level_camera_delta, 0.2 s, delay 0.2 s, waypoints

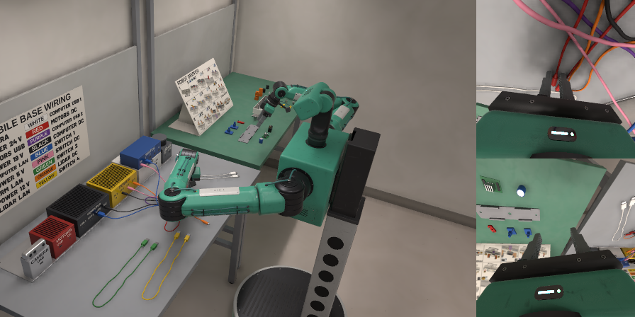R 202 1004 1979, -41 91 3, -7 0 -100, 60. L -133 1164 1570, -5 96 29, -99 0 -16, 16. Base. Camera 1178, 5 53 85, 100 -9 0

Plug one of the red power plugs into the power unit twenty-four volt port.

R499501501 L498500517501500501500 B500499500
